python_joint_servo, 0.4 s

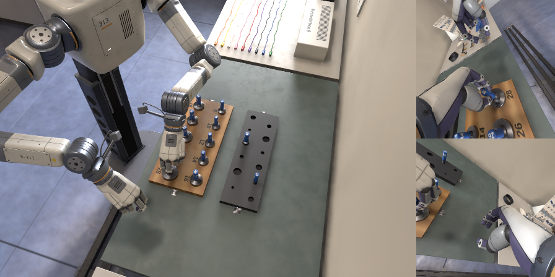R joints 71 81 -80 115 63 -51 35, 513 -370 143, 0 0 -100, 99 12 0, 33, tips 15 23 124, 24 71 125, 6 71 125, -10 40 66, -21 39 60. L joints 50 0 -65 89 39 -70 16, 484 -189 85, -2 -6 -100, -53 84 -4, 9, tips 15 -33 124, 24 -57 125, 5 -57 125, -10 -43 56, -22 -42 51. Torso joints 780. Camera 921 -539 1009, -35 46 -82, 80 61 0
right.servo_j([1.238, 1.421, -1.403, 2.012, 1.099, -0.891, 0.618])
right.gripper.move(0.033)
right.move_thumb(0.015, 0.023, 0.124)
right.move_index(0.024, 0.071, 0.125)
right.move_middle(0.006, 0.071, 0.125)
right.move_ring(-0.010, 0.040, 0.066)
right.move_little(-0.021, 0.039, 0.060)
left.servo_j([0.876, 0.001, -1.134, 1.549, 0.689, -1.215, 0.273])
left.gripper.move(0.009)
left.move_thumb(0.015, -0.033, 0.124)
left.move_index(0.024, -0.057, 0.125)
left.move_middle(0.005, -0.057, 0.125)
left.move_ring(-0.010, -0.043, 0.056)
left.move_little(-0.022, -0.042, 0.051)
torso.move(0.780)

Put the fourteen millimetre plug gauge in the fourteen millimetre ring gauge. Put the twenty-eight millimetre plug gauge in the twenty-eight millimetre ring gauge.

right.servo_j([1.239, 1.422, -1.402, 2.014, 1.100, -0.891, 0.618])
right.move_thumb(0.015, 0.022, 0.124)
right.move_middle(0.006, 0.072, 0.125)
right.move_little(-0.022, 0.039, 0.060)
left.servo_j([0.885, -0.002, -1.151, 1.555, 0.675, -1.222, 0.289])
left.gripper.move(0.000)
left.move_thumb(0.016, -0.045, 0.120)
left.move_index(0.023, -0.052, 0.124)
left.move_middle(0.006, -0.050, 0.121)
left.move_little(-0.021, -0.041, 0.051)
